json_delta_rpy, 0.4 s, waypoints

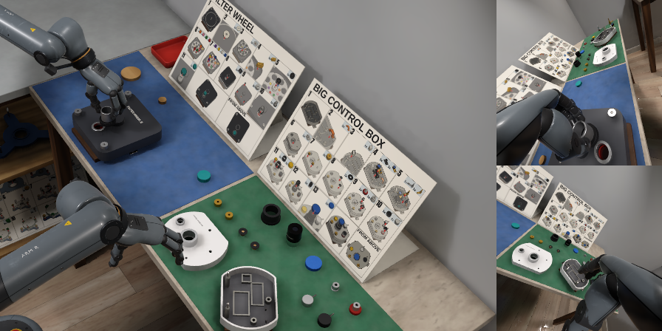R 465 -317 1095, 0 0 -100, 100 0 0, 96, tips 17 -13 122, 29 106 123, 6 107 125, -18 107 121. L 505 248 978, 0 0 -100, -78 62 0, 26, tips 17 -26 123, 25 -68 125, 6 -67 124, -13 -41 61. Base. Camera 291 -1117 2180, 30 64 -71, 93 -35 8

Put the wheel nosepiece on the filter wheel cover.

{"right": {"position": {"x": 0.1, "y": -0.2, "z": -0.1}}, "left": {"position": {"x": -22.9, "y": 13.2, "z": -10.0}, "rotation": {"roll": 0.1, "pitch": 0.3, "yaw": 0.0}, "grip": 0.11, "thumb": {"thumb_x": 0.6, "thumb_y": -6.7, "thumb_z": -1.1}, "index": {"index_x": 0.0, "index_y": 3.3, "index_z": -0.8}, "middle": {"middle_x": 0.0, "middle_y": 5.0, "middle_z": -2.0}, "ring": {"ring_x": 0.0, "ring_y": -1.0, "ring_z": -2.1}}, "base": {"forward": 0.0, "left": -0.1, "turn_left": 0.0}}
